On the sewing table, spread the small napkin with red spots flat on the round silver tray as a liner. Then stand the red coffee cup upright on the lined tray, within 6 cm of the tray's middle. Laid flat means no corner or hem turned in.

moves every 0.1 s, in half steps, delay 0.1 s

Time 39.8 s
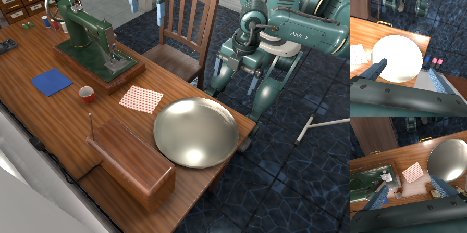C553 R480597428501600501576500435110e482572497 L549623378501600500577499436110e622578363

hold
R500504500 L500504500
R500514500e500516500 L500516500e500516500
R500530500e500530500 L500530500e500532500
R500544500e500540500 L500542500e500540500
R500552500e498546501 L500550500e500546500
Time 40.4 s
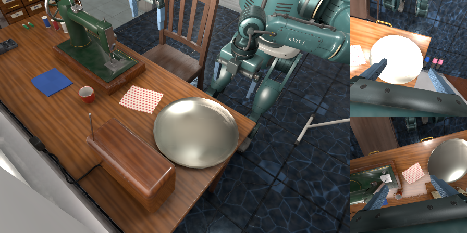C553 R480605428501600501576500435110e482578497 L549631378501600500577499436110e622584363

R500550500e498548501 L500550500e500546500
R500542500e500542500 L499544498e500542500
R500540500e500542500 L500542500e500542500
R500540500e500542500 L500540500e500542500
R500542500e500540500 L500540500e500540500
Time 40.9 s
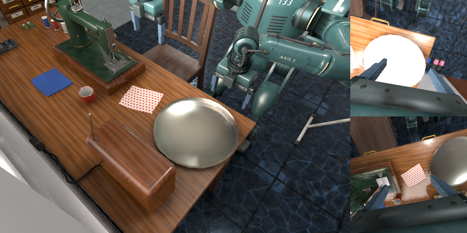C553 R480616428501600501576500435110e482590497 L549642378501600500577499436110e622596363

R500540500e500540500 L500538500e500540500
R500538500e500540500 L500538500e500540500
R500538500e500538500 L500538500e500540500
R500532500e502536499 L500534500e500536500
R500520500e503526497 L500520500e498524501
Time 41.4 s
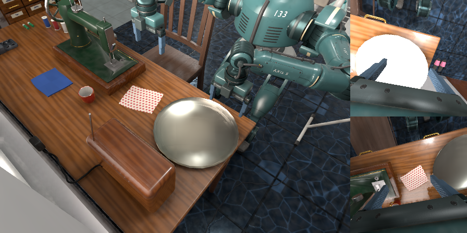C553 R480627428501600501576500435110e482601497 L549653378501600500577499436110e622607363

hold
hold
hold
R500502500
hold
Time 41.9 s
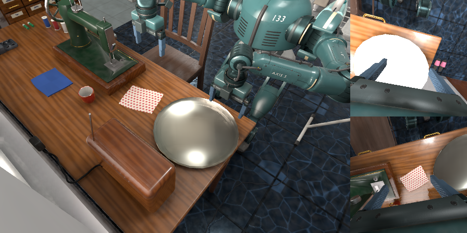C553 R480627428501600501576500435110e482602497 L549653378501600500577499436110e622608363

R500502497500504500496 L507500496
R499508493500510500500 L525496486
R501514486500518500493e502494496 L544490475
R502520480500526500500e505484496 L558486466
R502524477500532500493e506482492 L567484461
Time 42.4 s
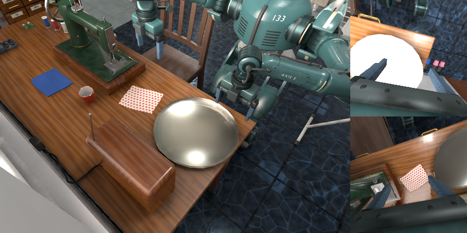C553 R481630425501600500567500426099e483601495 L558651373501600500577499436110e631608361

R499526474500534500500e507486489 L571484460
R499526474500534500493e507488486 L572484462
R500526476500534500500 L572484462
R500526476500534500493 L571484460
R501528473500534500500 L571484460
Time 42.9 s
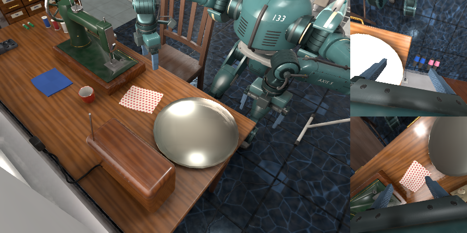C553 R481638417501600501537500407078e484599491 L579646361500600500577500436110e651608360

R502526475500534500492 L571484460
R502526475498534501500 L571484460
R500524476498534501493 L571484460
R500524476500534500500 L571484460
R500524476500534500493 L564486464
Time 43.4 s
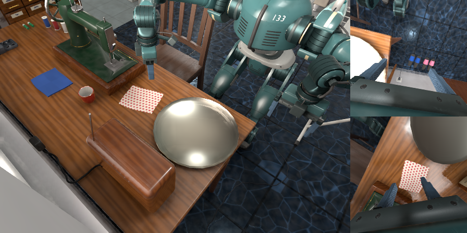C553 R481645410501600500505500400058e485601485 L599642350500600500576500436110e667610363

R500524479500534500500 L551490470
R500522479500534500492 L533492480e528496511
R500520482500534500500 L516496491
R502522480500534500495
R500528476500530500500
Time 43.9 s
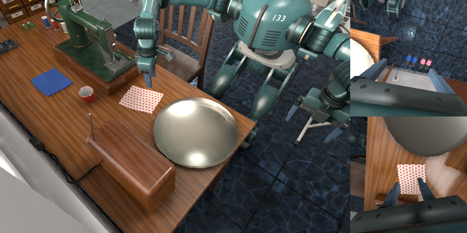C553 R481651405501600500472500404042e487603480 L605640347501600500577499436110e673610365

R501538465498522501500
R502556453498512501500
R501564452
R500554460
R500534476
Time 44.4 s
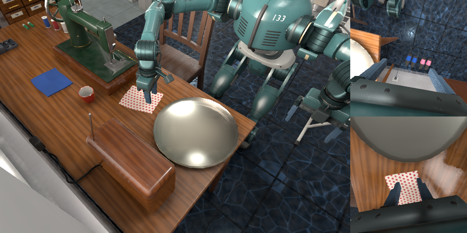C553 R482664394501600500465500406042e492610469 L605640347501600500577499436110e673610365

R501514489
hold
hold
hold
R497512508
R492524515
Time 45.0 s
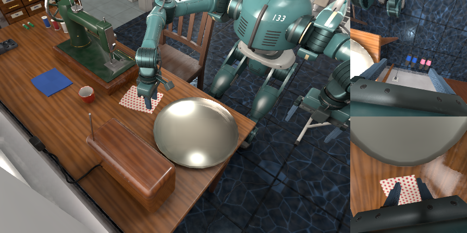C553 R481667394501600499465500406042e492612468 L605640347501600500577499436110e673610365

R492532518
R493532516500502500500
R498532510
R498526504
R500514500
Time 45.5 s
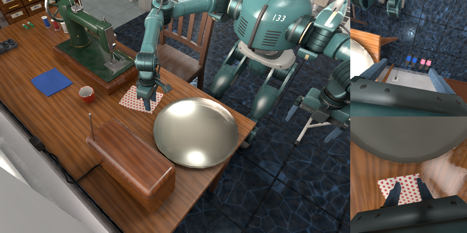C553 R480675397501600499464500407042e489615471 L605640347501600500577499436110e673610365

hold
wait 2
R500502500
R500504500500500500492
R501504502
R501506502500500500490
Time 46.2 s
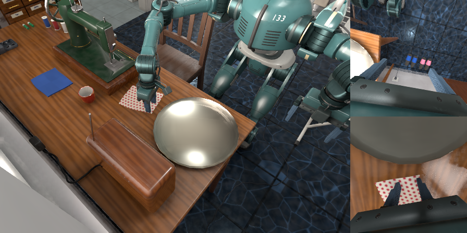C553 R480676397501600499464500407032e489616471 L605640347501600500577499436110e673610365

R500506503500500500493
R500506503502500499490
R501508504
R501508504500500500490
R501508504500500500490
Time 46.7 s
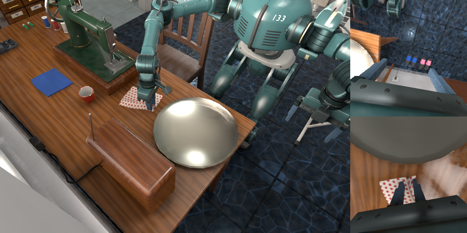C553 R480676398501600499465500406014e489616472 L605640347501600500577499436110e673610365

R500508503500500500495
R500508503
R501508504500500500495
hold
R501508504
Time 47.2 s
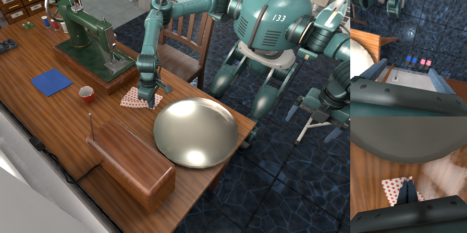C553 R481676398501600499465499406002e489616473 L605640347501600500577499436110e673610365

R500508503502500499500
R500508503
hold
hold
R503490492500496500500
R510476484500492500500
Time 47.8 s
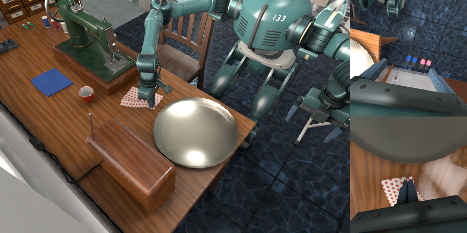C553 R481676398501600499465500406002e489615472 L605640347501600500577499436110e673610365

R515466477500490500500
R519464473500488500500
R528472468500480500500
R539482466500472500500
R548492467500468500500
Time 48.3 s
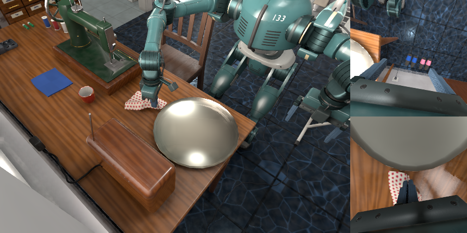C553 R487668391501600500479500402002e494612465 L605640347501600500577499436110e673610365

R552498469500468500500
R559502470500478500500
R564504474500490500500
R569504475500496500500
R569504475
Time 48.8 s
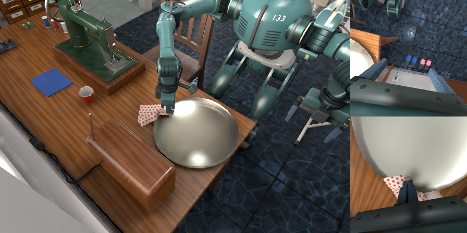C553 R504668382501600500499500400002e500612457 L605640347501600500577499436110e673610365

R569504475
R569506475
R569504475
R567504474
R563504475
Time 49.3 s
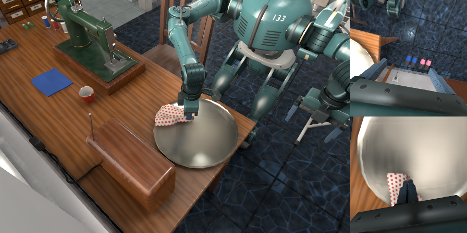C553 R523669376501600500499500400002e509613449 L605640347501600500577499436110e673610365

R559506476
R553506476
R550508475
R544510481
R535512486
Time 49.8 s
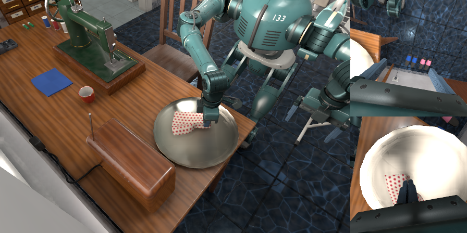C553 R537671370501600500499500400002e519614443 L605640347501600500577499436110e673610365

R518516493
R503520500
R498514504
R498504501
hold
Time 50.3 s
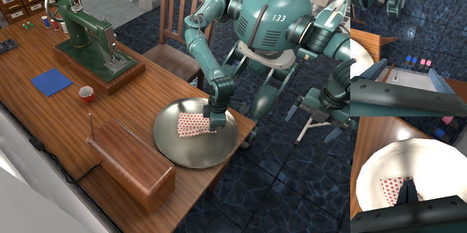C553 R539674369501600500499500400002e520616442 L605640347501600500577499436110e673610365

hold
hold
R500502500
R500504500500500500514
R500504494500500500508
R502500490500500500510
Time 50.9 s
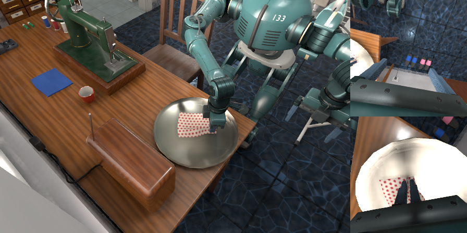C553 R539675369501600500499500400016e521616441 L605640347501600500577499436110e673610365

R504500489
R502500487500500500512
R502500487
R502502487500500500515
R502504487
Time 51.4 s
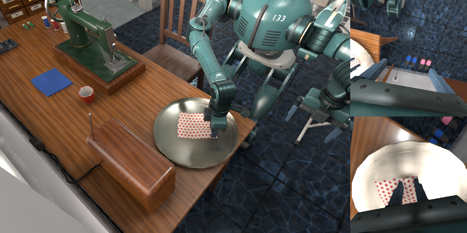C553 R540675365501600500499500400037e526617439 L605640347501600500577499436110e673610365

R502504487500500500509
R502504487
R502506490
R502506493
hold
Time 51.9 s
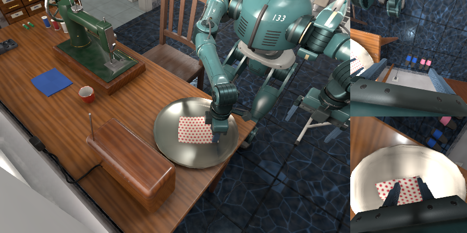C553 R541675362501600500499500400045e532618437 L605640347501600500577499436110e673610365

hold
hold
R494482502
R487464503501500502500
R480444507500500503500
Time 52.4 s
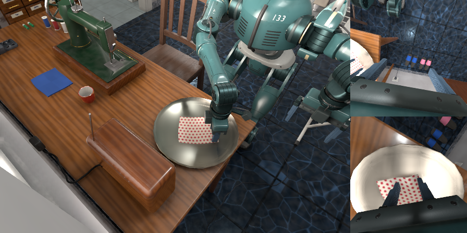C553 R539670363501600500499500400046e531616437 L605640347501600500577499436110e673610365

R472436511500500503507
R452442518499500508500
R433456526502500514510
R414472532501500520500
R404482535500500521509
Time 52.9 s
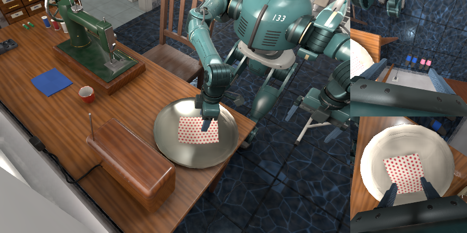C553 R522657369488599500499500400066e521607442 L605640347501600500577499436110e673610365

R399488539501502523500
R398488538501502523510
R399488536501500523500
R401488535501500523510
R401490538501502523500
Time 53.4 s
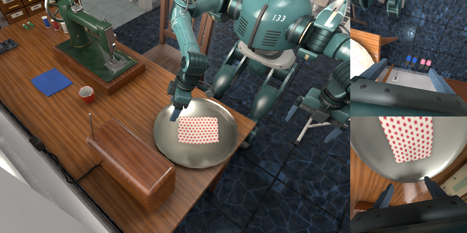C553 R497654378469595500498500400089e507603453 L605640347501600500577499436110e673610365

R402492537503502521500
R401492535501500520500
R401494535500500518500
R402498537500502518500
R402500539500502518500
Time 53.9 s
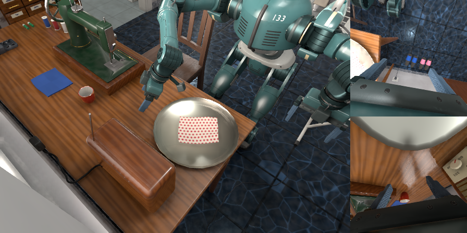C553 R469653388452588502497500400089e498602462 L605640347501600500577499436110e673610365

R401502538500500518500
R401502538502500517500
R402504537502500517500
R402504537500502518500
R405502537500502518500
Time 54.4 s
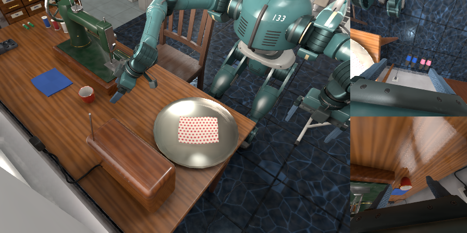C553 R442654398438579502496500400089e492604470 L605640347501600500577499436110e673610365

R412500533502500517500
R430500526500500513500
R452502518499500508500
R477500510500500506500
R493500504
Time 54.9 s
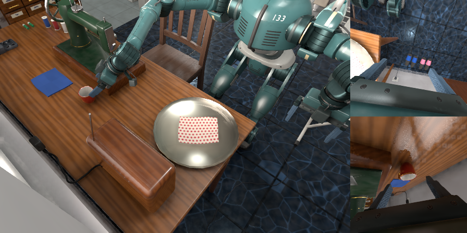C553 R425654404430572503496500400089e490606473 L605640347501600500577499436110e673610365

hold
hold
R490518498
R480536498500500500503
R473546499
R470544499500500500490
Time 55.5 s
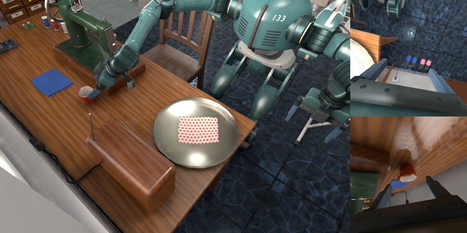C553 R422660404430572503496500400092e491611470 L605640347501600500577499436110e673610365

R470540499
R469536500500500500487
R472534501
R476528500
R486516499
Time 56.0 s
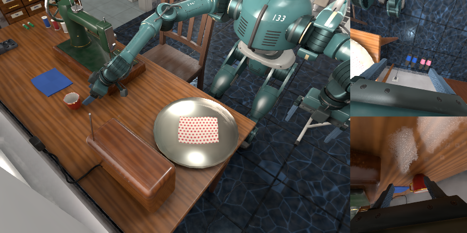C553 R414670404430572503496500400078e495620463 L605640347501600500577499436110e673610365

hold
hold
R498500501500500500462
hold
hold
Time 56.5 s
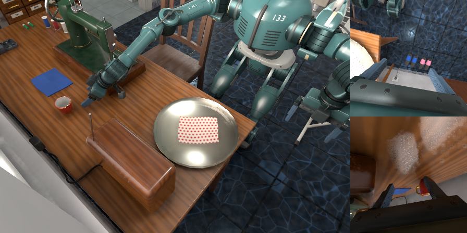C553 R413671404430572503496500400071e495621463 L605640347501600500577499436110e673610365

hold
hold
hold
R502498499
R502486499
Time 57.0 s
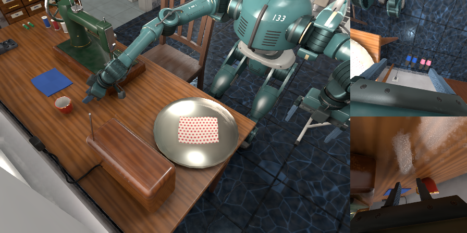C553 R413671404430572503496500400040e495621463 L605640347501600500577499436110e673610365

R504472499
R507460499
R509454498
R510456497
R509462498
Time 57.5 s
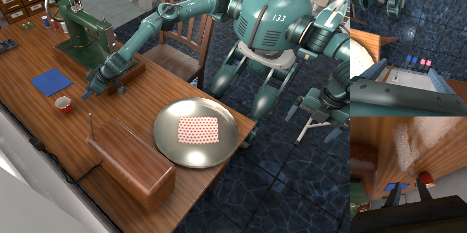C553 R415662403430572503496500400040e494614465 L605640347501600500577499436110e673610365

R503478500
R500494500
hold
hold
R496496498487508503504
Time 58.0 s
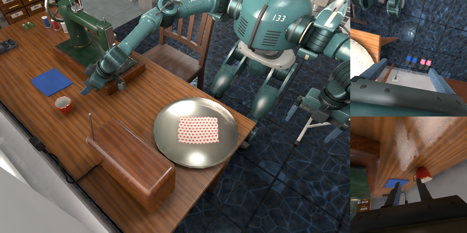C553 R416658403430572503496500400040e494613465 L605640347501600500577499436110e673610365

R490490498474520507512
R485482497459530511500
R484478493449538512511
R480476496444542511500
R479476494441542514508
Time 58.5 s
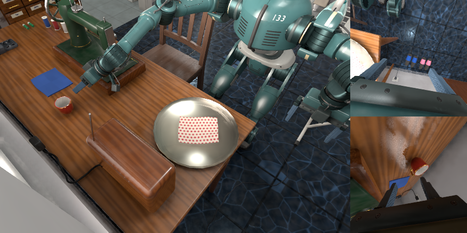C553 R411652402423564497467456417065e492612467 L605640347501600500577499436110e673610365

R479476494439542512500
R482476492438538511508
R485474492437536509500
R484474493434534509508
R484472493434534509500
